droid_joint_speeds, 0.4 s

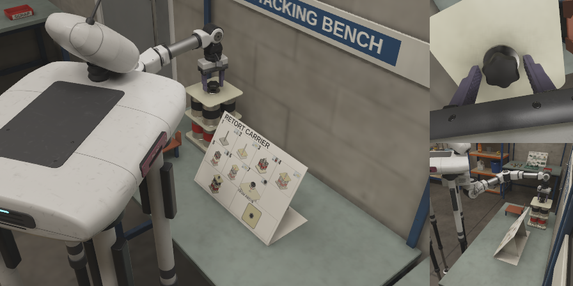R joints -26 101 88 63 81 97 96, 875 -69 1065, 0 0 -100, -72 69 0, 63. Torso joints 686. Base. Camera -739 -572 2040, 77 24 -60, 29 -96 0

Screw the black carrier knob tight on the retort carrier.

[0.01, 0.05, -0.03, -0.03, -0.03, 0.05, 0.01, 0.32, 0.000, 0.000, 0.000, 0.000]
